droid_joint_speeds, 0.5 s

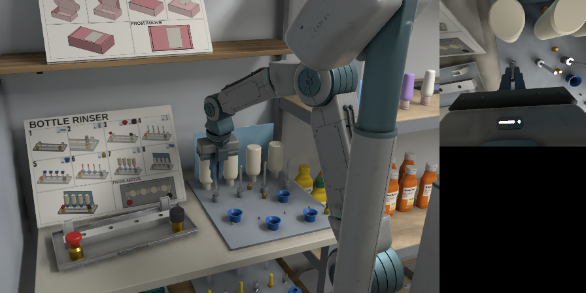R joints -5 19 12 99 -9 53 21, 567 124 97, 17 0 -98, 0 -100 0, 7. Torso joints 328. Base. Camera -457 497 633, 87 -33 -38, -35 -94 0

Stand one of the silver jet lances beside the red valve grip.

[-0.22, 0.00, 0.05, -0.16, -0.05, 0.19, 0.26, 1.00, 0.000, 0.000, 0.000, 0.000]
